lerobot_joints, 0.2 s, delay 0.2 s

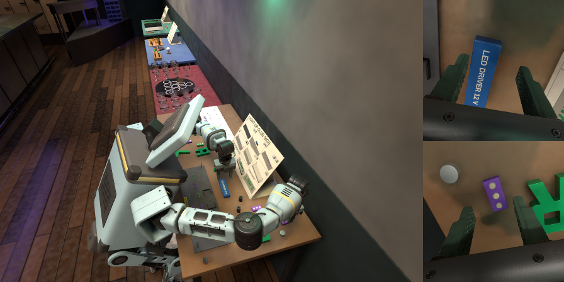R joints 132 48 -104 71 99 -88 33, 606 -392 67, -2 0 -100, 20 98 -1, 46. L joints 121 7 -86 92 91 -94 -17, 458 -42 60, -1 0 -100, 97 -23 -1, 57. Torso joints 359. Base. Camera 28 -819 1018, 33 71 -62, 90 -43 -2
{"right_j1.pos": 132.5, "right_j2.pos": 48.0, "right_j3.pos": -104.2, "right_j4.pos": 71.3, "right_j5.pos": 99.4, "right_j6.pos": -88.5, "right_j7.pos": 33.4, "right_grip.pos": 42, "left_j1.pos": 121.1, "left_j2.pos": 6.6, "left_j3.pos": -85.8, "left_j4.pos": 92.3, "left_j5.pos": 91.3, "left_j6.pos": -94.4, "left_j7.pos": -17.5, "left_grip.pos": 52, "t1.pos": 358.7, "forward.pos": 0.0, "left.pos": 0.0, "turn_left.pos": 0.0}

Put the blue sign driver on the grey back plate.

{"right_j1.pos": 131.3, "right_j2.pos": 47.9, "right_j3.pos": -104.2, "right_j4.pos": 71.3, "right_j5.pos": 98.8, "right_j6.pos": -87.2, "right_j7.pos": 33.5, "right_grip.pos": 42, "left_j1.pos": 120.5, "left_j2.pos": 6.6, "left_j3.pos": -86.1, "left_j4.pos": 92.3, "left_j5.pos": 90.7, "left_j6.pos": -94.0, "left_j7.pos": -17.5, "left_grip.pos": 52, "t1.pos": 358.7, "forward.pos": 0.0, "left.pos": 0.1, "turn_left.pos": 0.0}
